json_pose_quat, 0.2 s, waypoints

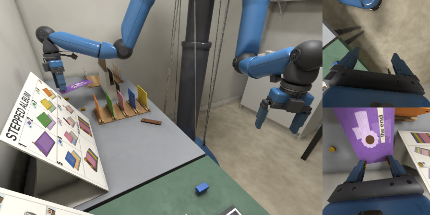R 328 -605 149, 13 9 -99, 57 81 15, 69. L 431 292 151, 0 0 -100, 0 100 0, 94. Base. Camera 925 14 458, -85 -18 -50, -22 98 2
{"right": {"position": [0.328, -0.605, 0.149], "rotation": [0.046, 0.302, 0.950, 0.064], "gripper": 0.069}, "left": {"position": [0.431, 0.292, 0.151], "rotation": [0.000, -0.001, 1.000, 0.000], "gripper": 0.094}, "base": [0.000, 0.000, 0.000]}

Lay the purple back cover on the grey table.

{"right": {"position": [0.315, -0.593, 0.153], "rotation": [0.035, 0.428, 0.903, 0.033], "gripper": 0.056}}
